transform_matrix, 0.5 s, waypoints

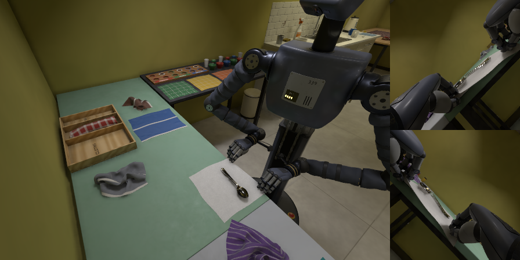R 244 -162 9, 71 -20 -67, 69 3 72, 0, tips 15 44 124, 21 52 126, 4 51 126, -13 46 122, -27 49 109. L 293 25 7, 71 -19 -67, -59 37 -72, 0, tips 16 -44 124, 22 -57 126, 4 -53 125, -12 -49 122, -27 -51 109. Base. Camera 890 148 732, -59 -53 -61, -68 74 2
right matrix: 0.120 0.692 0.712 0.244 0.980 0.031 -0.196 -0.162 -0.158 0.721 -0.674 0.009; gripper: 0.000; thumb: 0.015 0.044 0.124; index: 0.021 0.052 0.126; middle: 0.004 0.051 0.126; ring: -0.013 0.046 0.122; little: -0.027 0.049 0.109
left matrix: -0.387 -0.586 0.712 0.293 -0.910 0.366 -0.194 0.025 -0.147 -0.723 -0.675 0.007; gripper: 0.000; thumb: 0.016 -0.044 0.124; index: 0.022 -0.057 0.126; middle: 0.004 -0.053 0.125; ring: -0.012 -0.049 0.122; little: -0.027 -0.051 0.109
base: 0.000 0.000 0.000

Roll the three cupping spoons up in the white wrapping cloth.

right matrix: 0.120 0.692 0.712 0.244 0.980 0.031 -0.195 -0.162 -0.157 0.722 -0.674 0.011; thumb: 0.017 0.061 0.118; index: 0.020 0.042 0.122; middle: 0.005 0.046 0.123; little: -0.028 0.049 0.109
left matrix: -0.386 -0.587 0.711 0.295 -0.911 0.365 -0.193 0.026 -0.146 -0.723 -0.676 0.010; thumb: 0.017 -0.060 0.118; index: 0.020 -0.045 0.122; middle: 0.004 -0.050 0.123; little: -0.028 -0.052 0.109
